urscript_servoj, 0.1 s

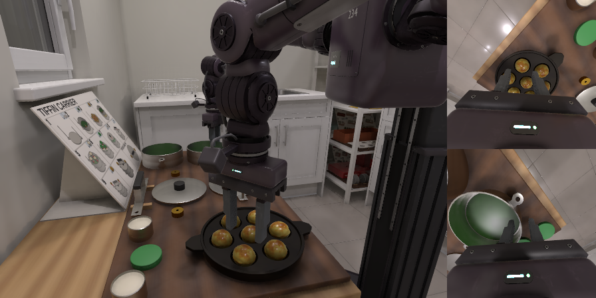R joints 105 53 -127 101 -64 4 -19, 468 -295 838, 0 0 -100, -43 -90 0, 30. L joints 115 66 -130 118 -70 1 12, 397 305 871, 0 0 -100, 80 -61 0, 45. Torso joints 705. Base. Camera 428 645 1115, 1 -95 -31, -100 0 -2
servoj([1.8411, 0.9210, -2.2200, 1.7613, -1.1175, 0.0776, -0.3231]) # right
rq_move(185) # right
servoj([2.0045, 1.1500, -2.2671, 2.0598, -1.2271, 0.0178, 0.2007]) # left
rq_move(150) # left
set_torso([0.705])
set_base([0.000, 0.000, 0.0000])

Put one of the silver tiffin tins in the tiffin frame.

servoj([1.7811, 0.9319, -2.1647, 1.7443, -1.1334, 0.0498, -0.3417]) # right
rq_move(254) # right
